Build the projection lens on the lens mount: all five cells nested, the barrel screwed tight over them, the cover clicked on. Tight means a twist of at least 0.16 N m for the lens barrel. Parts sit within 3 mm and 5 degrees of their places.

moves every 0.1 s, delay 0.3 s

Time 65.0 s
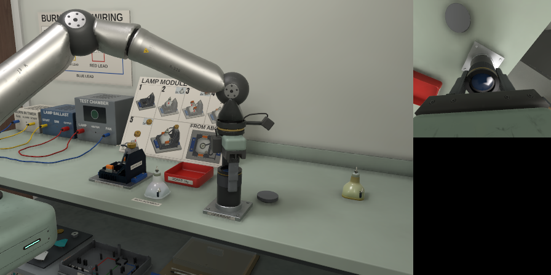C514 R518584459500600500512500401058e432496462

hold
hold
R500500500500501500521
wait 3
R500496500500499500500
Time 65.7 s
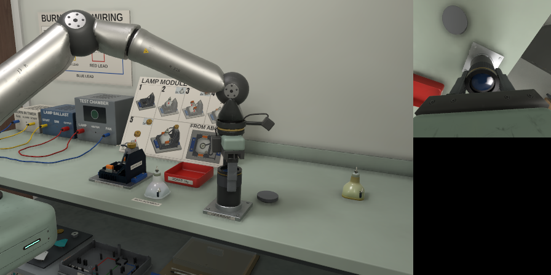C514 R518584459500600500509500400060e432496462

R500489500501497499500
R502487501504494496500
R505490503507490494500
R508494504508487492500
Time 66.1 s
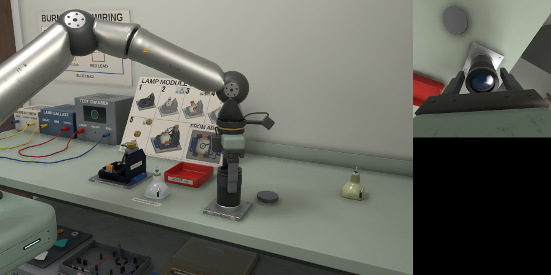C514 R518583459501600500510500401079e432496462

R510497505508486492500
R512498506509486492500
R513499506509486491500
R512497506509486491503
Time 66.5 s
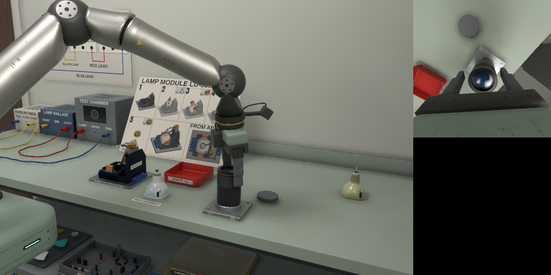C514 R520579461510599511527508404079e430490458

R512498506509486492500
R512498506509486492495
R511498506509486491500
R511498506508486491500
